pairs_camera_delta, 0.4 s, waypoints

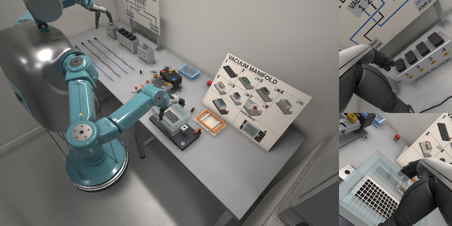R 6 -5 948, 1 64 76, 75 -51 42, 96, tips 16 -13 122, 21 113 119, 4 112 124. L -436 -597 1322, 1 64 77, -66 58 -48, 96, tips 15 12 123, 21 -106 124, 4 -106 125. Base. Camera 1636, -1 -64 -77

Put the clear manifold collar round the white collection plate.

R: position x=-1 y=+2 z=+0 rotation rx=+1.0 ry=-1.1 rz=-0.1 thumb thumb_x=-4 thumb_y=+20 thumb_z=+2 index index_x=-1 index_y=-22 index_z=+6 middle middle_x=+0 middle_y=-22 middle_z=+2 | L: position x=+0 y=+0 z=+0 | base forward=+0 left=+0 turn_left=+0.0
